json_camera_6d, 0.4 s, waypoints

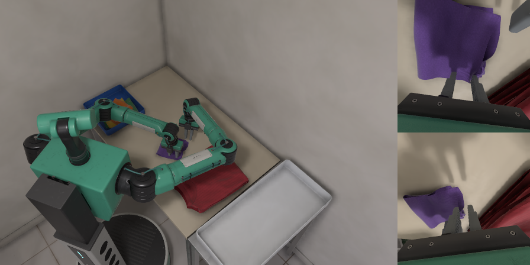R -58 27 1840, -10 83 55, 95 25 -19, 18. L -142 123 1825, 0 61 79, 95 25 -19, 32. Base. Camera 1543, 0 -61 -79
{"right": {"position": [-0.058, 0.027, 1.840], "rotation": [0.296, -0.504, 0.811, 0.950, 0.246, -0.193], "gripper": 0.018}, "left": {"position": [-0.142, 0.123, 1.825], "rotation": [0.314, -0.750, 0.582, 0.949, 0.247, -0.194], "gripper": 0.032}, "base": [0.000, 0.000, 0.000]}

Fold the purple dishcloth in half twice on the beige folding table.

{"right": {"position": [-0.058, 0.027, 1.840], "rotation": [0.296, -0.505, 0.811, 0.950, 0.246, -0.194], "gripper": 0.018}, "left": {"position": [-0.141, 0.120, 1.828], "rotation": [0.313, -0.751, 0.581, 0.950, 0.246, -0.194], "gripper": 0.032}, "base": [0.000, 0.000, 0.000]}
